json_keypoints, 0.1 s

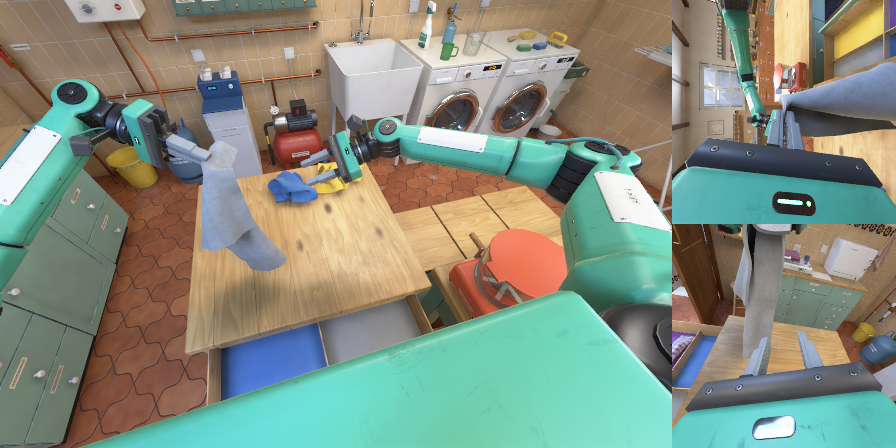R 622 -96 1135, 9 93 -35, 93 5 36, 42. L 581 107 1252, -47 -81 -34, 17 29 -94, 4. Base. Camera 129 -22 1555, 60 -17 -78, -28 -96 0
{"right": {"points": [611.5, -208.3, 1176.5, 593.4, -97.7, 1123.6, 651.0, -94.8, 1146.0]}, "left": {"points": [637.8, 204.4, 1292.8, 583.2, 110.2, 1241.0, 579.2, 103.1, 1263.5]}, "base": [0.0, 0.0, 0.000]}

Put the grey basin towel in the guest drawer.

{"right": {"points": [605.5, -199.8, 1183.6, 593.1, -87.8, 1132.0, 646.8, -84.9, 1162.5]}, "left": {"points": [638.2, 204.3, 1292.3, 583.2, 109.5, 1242.3, 579.9, 103.7, 1261.2]}, "base": [0.0, -0.2, -0.001]}
